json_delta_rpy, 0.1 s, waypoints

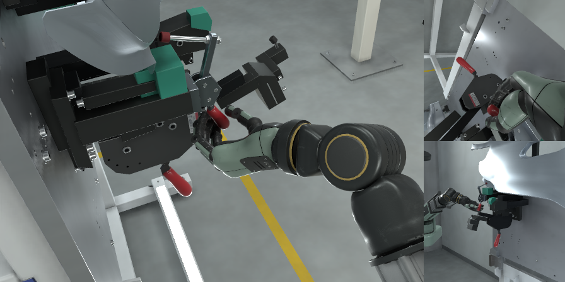R 572 -402 1297, 70 -72 0, 61 59 -53, 16, tips 15 32 125, 22 63 126, 4 63 126, -12 62 121. Camera 347 37 1701, 37 -65 -67, -90 -42 -9

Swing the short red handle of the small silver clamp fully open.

{"arm": {"position": {"x": -1.8, "y": -1.4, "z": 2.6}, "rotation": {"roll": -2.4, "pitch": 2.2, "yaw": 0.0}, "grip": 0.11, "thumb": {"thumb_x": -0.2, "thumb_y": -0.4, "thumb_z": -0.6}, "index": {"index_x": -1.0, "index_y": -4.9, "index_z": -1.0}, "middle": {"middle_x": 0.1, "middle_y": -3.7, "middle_z": -1.0}, "ring": {"ring_x": -0.9, "ring_y": 0.1, "ring_z": 0.6}}}
